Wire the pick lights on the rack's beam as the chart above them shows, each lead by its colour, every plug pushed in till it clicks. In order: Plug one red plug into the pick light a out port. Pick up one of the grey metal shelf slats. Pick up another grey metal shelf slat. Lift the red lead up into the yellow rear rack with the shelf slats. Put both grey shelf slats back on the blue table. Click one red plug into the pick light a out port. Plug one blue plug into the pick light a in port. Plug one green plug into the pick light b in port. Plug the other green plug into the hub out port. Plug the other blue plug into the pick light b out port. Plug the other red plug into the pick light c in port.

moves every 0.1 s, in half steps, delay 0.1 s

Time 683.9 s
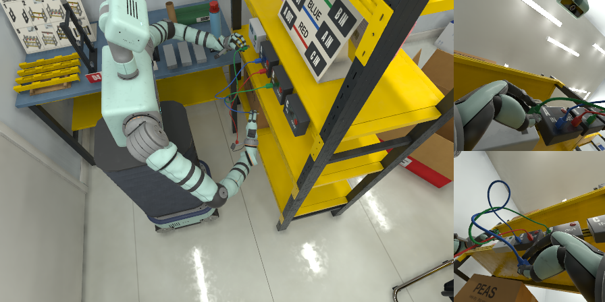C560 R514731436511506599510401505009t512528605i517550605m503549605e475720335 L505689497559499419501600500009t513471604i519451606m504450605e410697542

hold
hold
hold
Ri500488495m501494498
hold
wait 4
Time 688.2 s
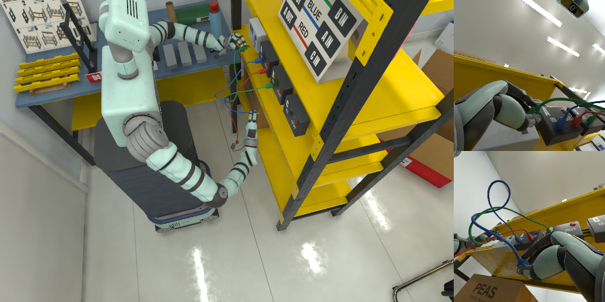C560 R514731436511506599510401505009t514528605i518549605m503549606e475720335 L505689497559499419501600500009t513471604i519451606m504450605e410697542

L502496499497504499500
L504498500495510499500
L510498501492514498500
L514498504489514497500
L511498503490512499500
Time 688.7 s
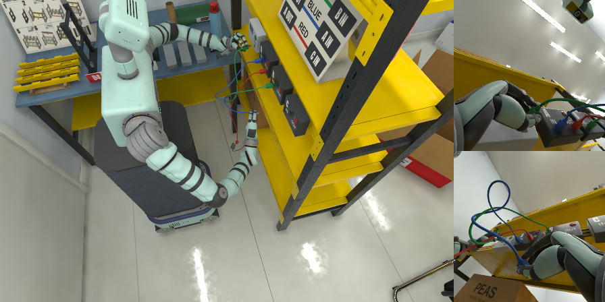C560 R514731436511506599510401505009t514528605i518549605m503549606e475720335 L507690498552494415502600494009t513471604i519451606m504450605e414699541

L507496500493510500500
hold
hold
hold
hold
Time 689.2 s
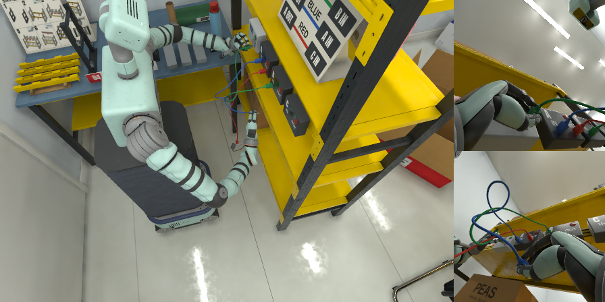C560 R514731436511506599510401505009t514528605i518549605m503549606e475720335 L508689498547490412502599490009t513472604i519451606m504450605e418700539

Rt501520493 L499498498
hold
hold
hold
hold
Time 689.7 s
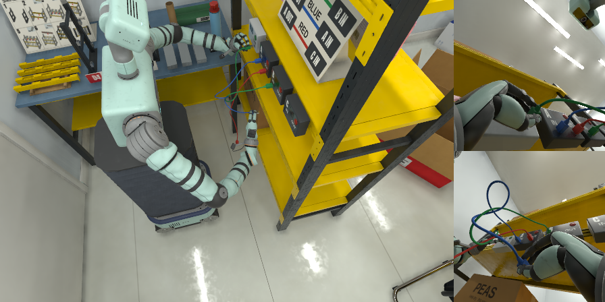C560 R514731436511506599510401505009t513528605i518549605m503549606e475720335 L508690498547490412502599490009t513472604i519451606m504450605e418700538

hold
hold
hold
L502494499504502502500
L507494500506502506500
L504494500
